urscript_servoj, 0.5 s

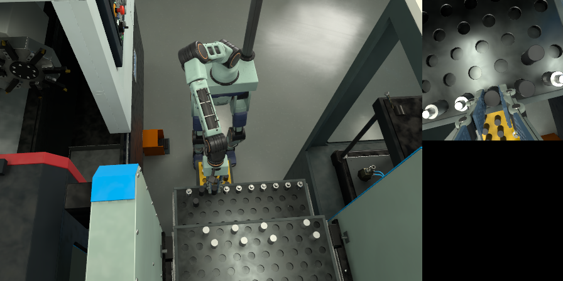R joints 47 45 54 83 -42 56 16, 643 -139 319, 26 -2 -97, -5 -100 0, 24. Torso joints 455. Base. Camera 1144 -276 1723, -46 10 -88, 13 99 4
servoj([0.8256, 0.7939, 0.9452, 1.4500, -0.7379, 0.9825, 0.2841])
rq_move(211)
set_torso([0.455])
set_base([0.000, 0.000, 0.0000])

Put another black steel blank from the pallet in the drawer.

servoj([0.8246, 0.7976, 0.9396, 1.4556, -0.7413, 0.9723, 0.2860])
rq_move(229)
